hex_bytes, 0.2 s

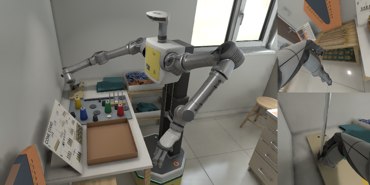R -622 907 1703, -38 88 28, 54 -3 84, 16, tips 15 28 134, 26 63 137, 5 59 136, -11 46 60. L 133 734 687, 0 100 0, 67 0 74, 104, tips 9 10 133, 25 -112 135, 6 -113 135, -11 -113 131. Base. Camera 948, 1 49 87, 100 -2 0

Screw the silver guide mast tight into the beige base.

800800800800800800F937ED69888D83D9158818028C687D8008008007FE8047FE800800800000800800800800800800800800800800800800800800800
